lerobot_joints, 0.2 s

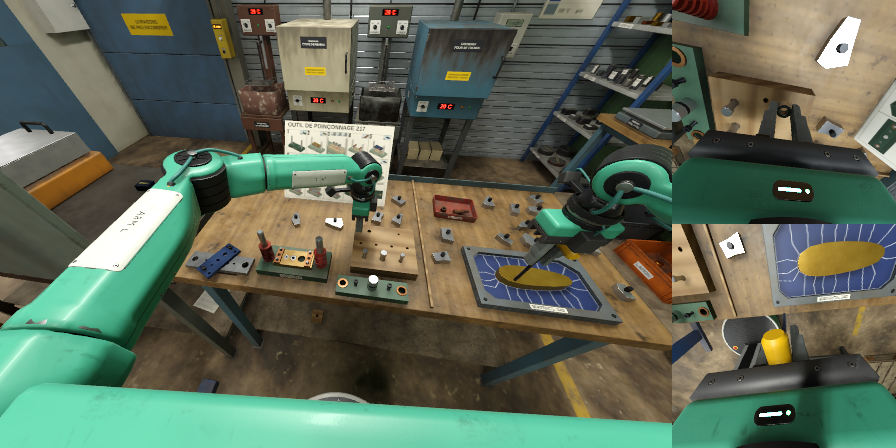R joints 114 82 -108 124 -84 93 -137, 435 -411 218, 0 0 -100, -1 -100 0, 19. L joints 89 7 -101 72 -88 79 -30, 641 -47 85, -1 -1 -100, 100 -9 -1, 20. Torso joints 678. Base. Head 3 46. Camera 136 1 611, 69 4 -72, 5 -100 0
{"right_j1.pos": 114.4, "right_j2.pos": 81.6, "right_j3.pos": -107.6, "right_j4.pos": 124.2, "right_j5.pos": -83.8, "right_j6.pos": 93.1, "right_j7.pos": -137.0, "right_grip.pos": 17, "left_j1.pos": 88.5, "left_j2.pos": 6.9, "left_j3.pos": -100.6, "left_j4.pos": 72.3, "left_j5.pos": -87.6, "left_j6.pos": 79.0, "left_j7.pos": -29.7, "left_grip.pos": 18, "t1.pos": 678.5, "forward.pos": 0.0, "left.pos": 0.0, "turn_left.pos": 0.0, "pan.pos": 2.9, "tilt.pos": 45.7}

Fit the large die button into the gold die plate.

{"right_j1.pos": 114.4, "right_j2.pos": 81.5, "right_j3.pos": -107.6, "right_j4.pos": 124.4, "right_j5.pos": -83.7, "right_j6.pos": 93.2, "right_j7.pos": -136.8, "right_grip.pos": 10, "left_j1.pos": 90.7, "left_j2.pos": 10.8, "left_j3.pos": -99.8, "left_j4.pos": 78.2, "left_j5.pos": -86.9, "left_j6.pos": 80.3, "left_j7.pos": -27.9, "left_grip.pos": 0, "t1.pos": 678.6, "forward.pos": 0.0, "left.pos": 0.0, "turn_left.pos": 0.0, "pan.pos": 3.0, "tilt.pos": 45.7}
